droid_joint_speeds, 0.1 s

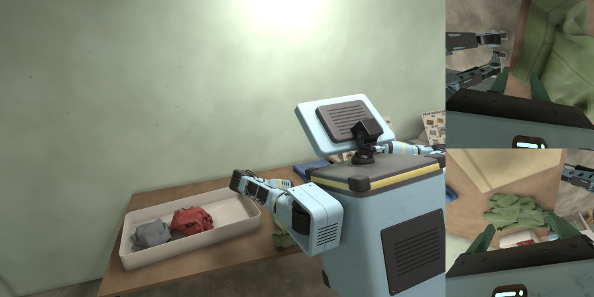R joints 102 77 -82 136 100 -63 -23, 354 -220 206, 9 50 -86, -98 18 0, 110. L joints 109 23 -119 139 67 -72 23, 244 94 57, 0 0 -100, 99 -10 0, 44. Torso joints 455. Base. Camera -428 635 906, 89 -23 -40, -29 -95 -9

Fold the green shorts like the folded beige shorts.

[-0.13, 0.39, 0.10, -0.26, 0.65, 0.36, -0.81, 0.00, -0.15, -0.08, -0.08, -0.12, -0.16, 0.02, 0.04, 0.60, 0.000, 0.000, 0.000, 0.00]
